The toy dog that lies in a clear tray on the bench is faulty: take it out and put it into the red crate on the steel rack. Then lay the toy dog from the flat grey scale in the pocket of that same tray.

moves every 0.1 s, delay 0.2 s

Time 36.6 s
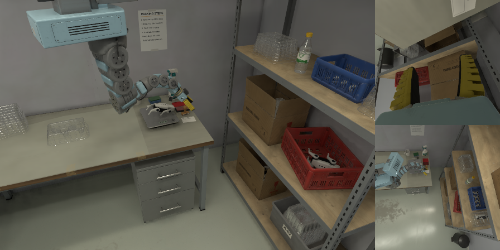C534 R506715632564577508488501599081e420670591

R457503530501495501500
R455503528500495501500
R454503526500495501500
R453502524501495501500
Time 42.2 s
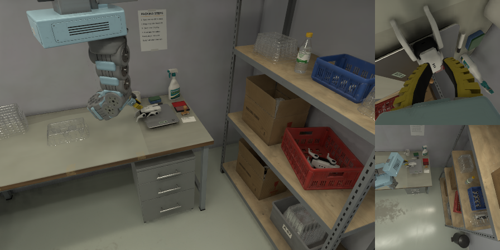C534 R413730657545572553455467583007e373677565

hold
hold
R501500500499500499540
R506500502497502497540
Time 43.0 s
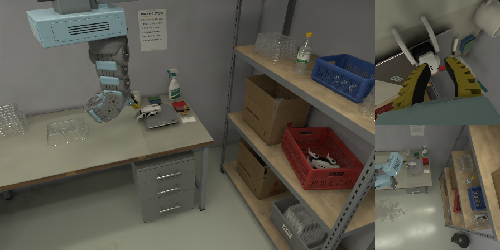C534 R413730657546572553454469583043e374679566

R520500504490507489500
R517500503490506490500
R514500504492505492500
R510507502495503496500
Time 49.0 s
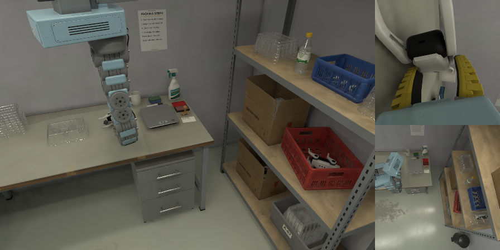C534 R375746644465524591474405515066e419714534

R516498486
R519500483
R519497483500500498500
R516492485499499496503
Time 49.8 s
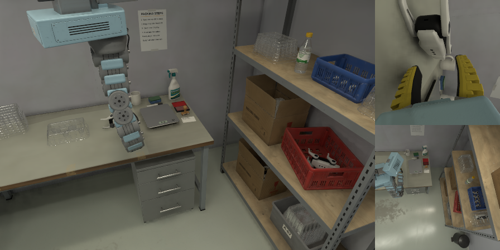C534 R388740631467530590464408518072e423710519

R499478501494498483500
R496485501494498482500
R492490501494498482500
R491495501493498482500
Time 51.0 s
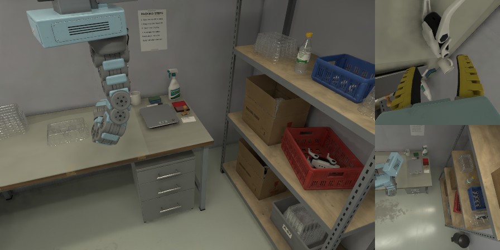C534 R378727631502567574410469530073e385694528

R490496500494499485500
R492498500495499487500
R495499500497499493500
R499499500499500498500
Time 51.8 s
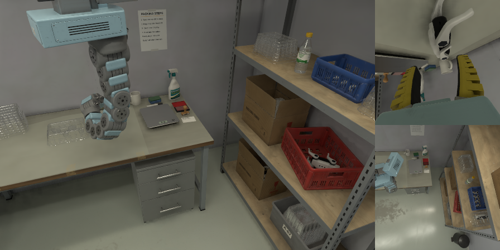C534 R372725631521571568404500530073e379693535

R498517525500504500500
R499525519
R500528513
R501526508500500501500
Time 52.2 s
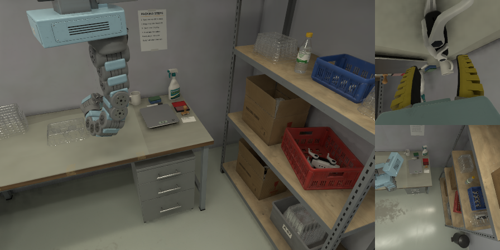C534 R372732640525570567406501535073e376695545

R502521504
R501514503
R500507502
hold
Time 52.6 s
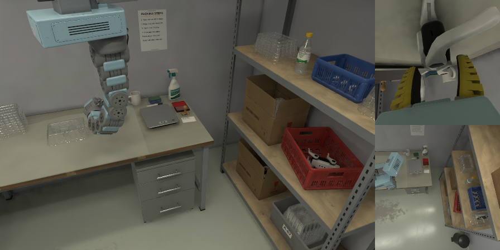C534 R373742643526570566406501535073e378698547

hold
R500500500
hold
R500500500500500500460
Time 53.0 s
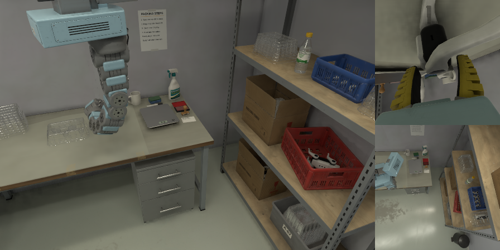C534 R373743644525571566406500535073e378698547

R500500500500500500460
R500500500500500500460
R500500500500500500460
R500501500500500500490
R500501500500500500490
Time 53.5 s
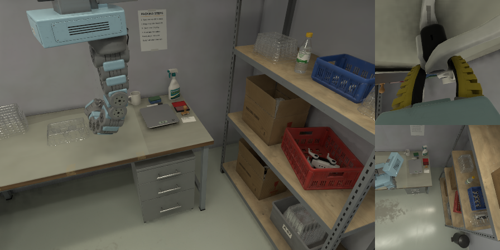C534 R373743644525571566406500535052e378698547

R499495500500499500490
R497484499500498501490
R494474498500495501500
R490470497500491500500
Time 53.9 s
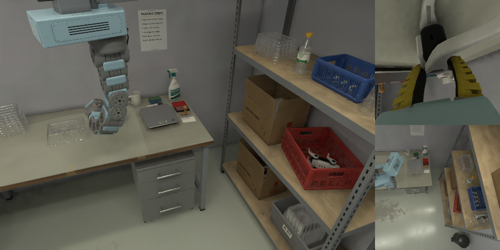C534 R373742644525571566406500534051e378698547

R485473495500488499500
R482475495501486499500
R480478494501484499500e507497494
R479479493501482500500
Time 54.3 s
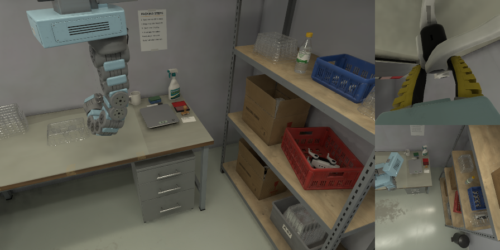C534 R367729642513571569402500519051e378693543

R478483493500481500500
R477485493500482500500
R477490494501482500500
R477495493501481500500
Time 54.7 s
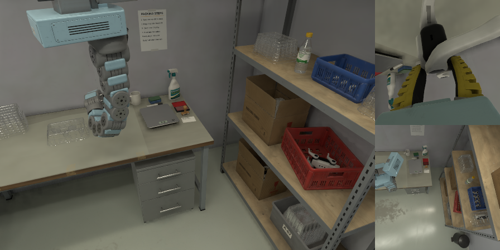C534 R359721639497571570400500496051e381692542

R479497492500481500500
R478497492500482501500
R478498492500482501500
R479499491500482500500
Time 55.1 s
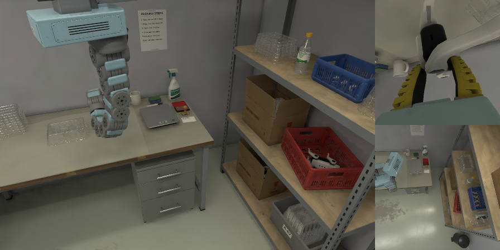C534 R349718635478571567405500468051e384692542

R479499491500482500500
R479500491500481501500
R479500492500481501500
R479499492500482500500
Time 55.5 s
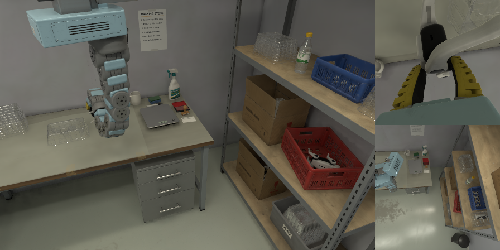C534 R339718632461571559417500444051e388693546

R478499492500482500500
R479499492500482500500
R479499492500482500500
R479500492499481500500
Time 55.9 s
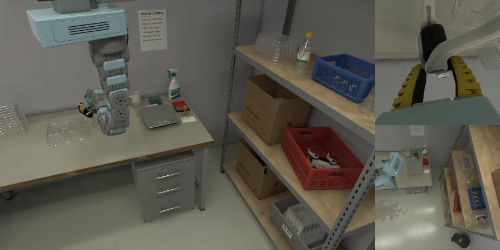C534 R329718627444571543439500421051e390693553

R479501491499481501500
R480500491500482501500
R479499491500482500500
R479499492500482500500
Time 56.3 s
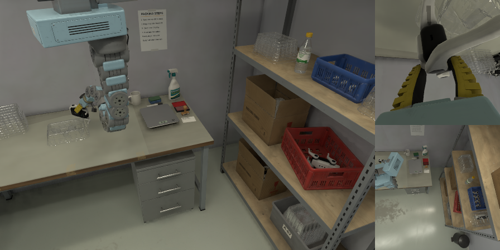C534 R319718623434571526464500407051e389692561

R480500492500482500500
R480501491500482500500
R480502492499482500500
R480503491499482499500
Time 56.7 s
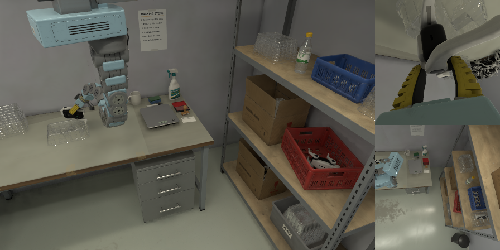C534 R310719620429570507491501400051e385689571

R481504492500482499500
R481503493501483500500
R484504493500485500500
R487502494500488500500
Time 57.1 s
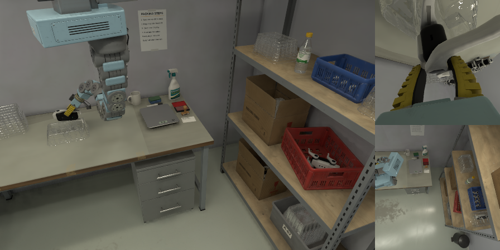C534 R300720616430571487518500402051e379684581

R492502496500492499500
hold
R499500500
R500501499500500500500
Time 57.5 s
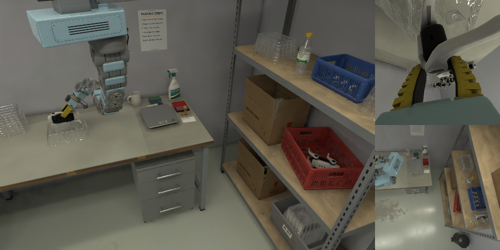C534 R295721614433571476534500406051e375681586

hold
R501503500
R501507500
R500511499
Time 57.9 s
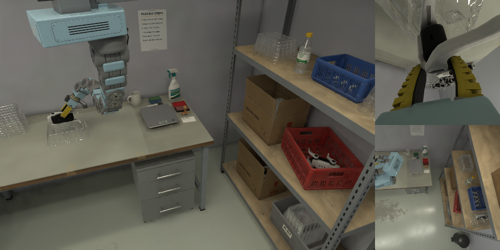C534 R295722614433571476534500406051e375682585

R500514500500499500500
R500515500
R500515501
R500516499
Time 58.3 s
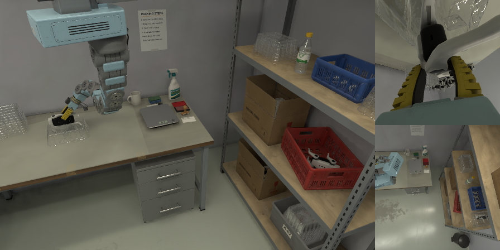C534 R295727613434571475535500406051e375683586

R501514500
R501511500
R500509500
R500508500
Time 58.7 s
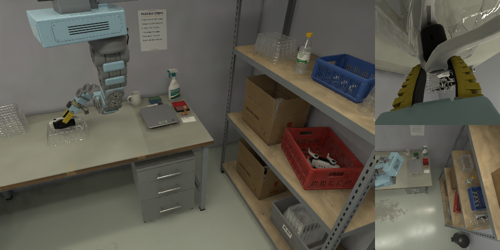C534 R295734613434571475535500406051e375685586

R500507500
R500505500
R500502500
hold
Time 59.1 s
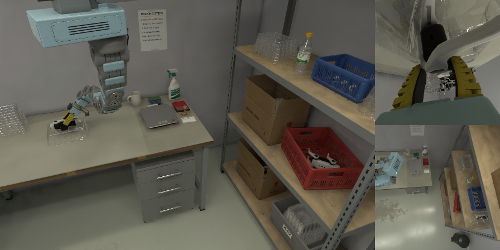C534 R295737613434571475535500406051e375685586

hold
R500501500500500500515
hold
hold
hold
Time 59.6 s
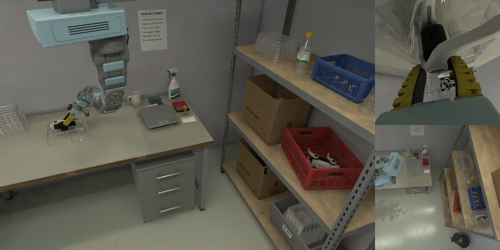C534 R295738613434571475535500406058e375686586

R501496500
R503489501
R506482502500500500507
R510476504
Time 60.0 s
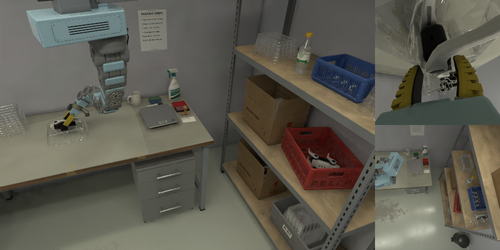C534 R295737613434571475535500406064e375685586

R514470507500500500507
R519467509
R521465511500500500505
R523466511e517489514
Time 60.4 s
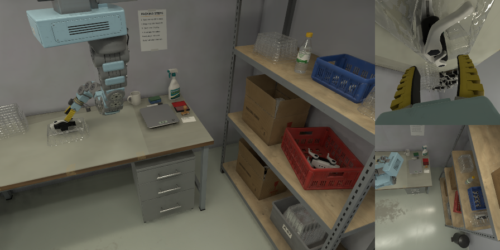C534 R301725615434571476534501406076e380683586

R521469510
R517475509
R511483505
R504492503
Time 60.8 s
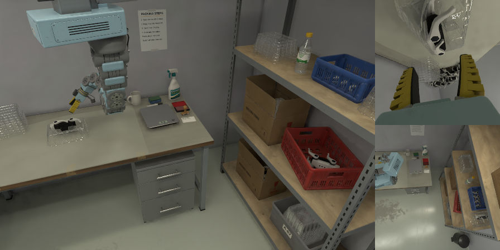C534 R311711619434571477533501406081e386679590

hold
hold
R500500500
hold
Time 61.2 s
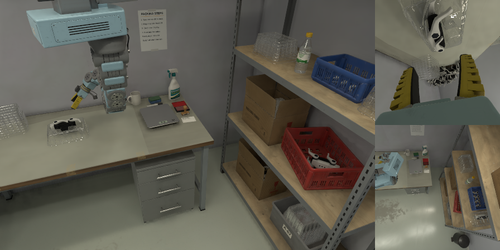C534 R313708620434571476534500406081e387678591

hold
hold
hold
hold
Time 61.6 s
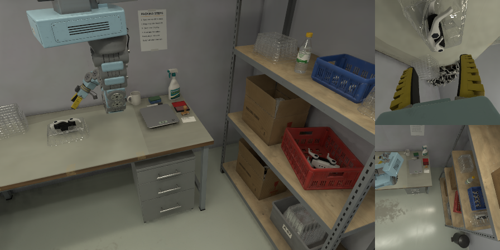C534 R313708620434571476534500406081e387678591

hold
hold
hold
hold
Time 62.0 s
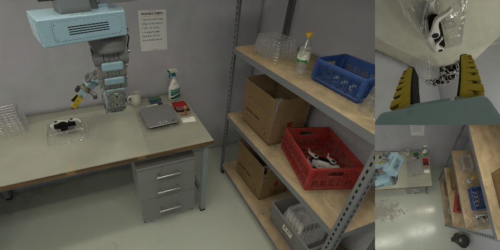C534 R313708620434571476534500406081e387678591

done
